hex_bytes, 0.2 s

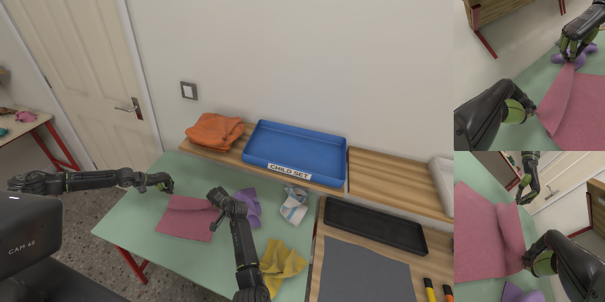R -52 840 586, -2 92 40, -71 -30 64, 0, tips 14 37 125, 23 49 125, 4 52 126, -13 47 121, -28 49 109. L -263 832 644, 31 95 -3, -71 21 -67, 0, tips 12 -42 124, 20 -48 125, 4 -48 125, -12 -47 121, -28 -49 109. Base. Camera 923, 0 67 75, 100 0 0

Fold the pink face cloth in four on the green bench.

80C7F6805800800800FFF8008008008008008008008008008008008008008008007FF814810800800800FFF800800800800800800800800800800800800800800800800800800
